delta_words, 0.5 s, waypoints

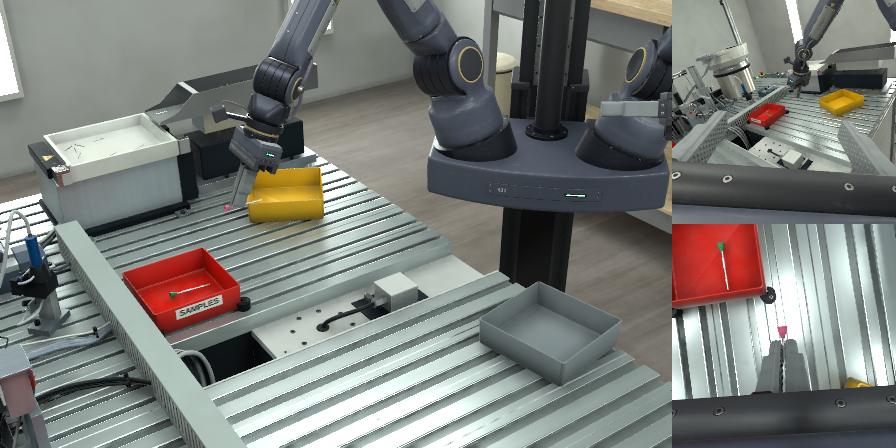R -199 668 1331, -37 91 -20, -47 1 88, 3. L 386 448 1148, -96 7 27, 28 34 90, 110. Camera 775, -2 48 88, 100 4 0

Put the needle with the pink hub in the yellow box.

R right 51 down 10 away 142 tipaway 1 cw 3 tipright 2 close 3 L right 0 tipaway 0
